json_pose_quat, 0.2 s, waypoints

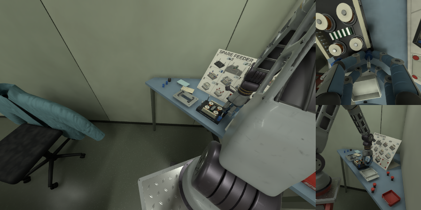R 558 -354 47, 0 1 -100, 17 -99 -1, 13, tips 18 -14 146, 18 15 146, -18 6 146, -18 -6 146. Base. Camera 307 166 527, 66 -21 -73, -30 -95 0
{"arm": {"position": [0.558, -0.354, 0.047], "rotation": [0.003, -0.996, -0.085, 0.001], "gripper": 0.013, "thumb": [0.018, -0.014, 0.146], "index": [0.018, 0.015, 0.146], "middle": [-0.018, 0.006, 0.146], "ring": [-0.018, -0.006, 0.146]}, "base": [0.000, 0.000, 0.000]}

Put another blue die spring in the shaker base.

{"arm": {"gripper": 0.015, "thumb": [0.018, -0.015, 0.146], "index": [0.018, 0.016, 0.146], "middle": [-0.018, 0.007, 0.146], "ring": [-0.018, -0.008, 0.146]}}
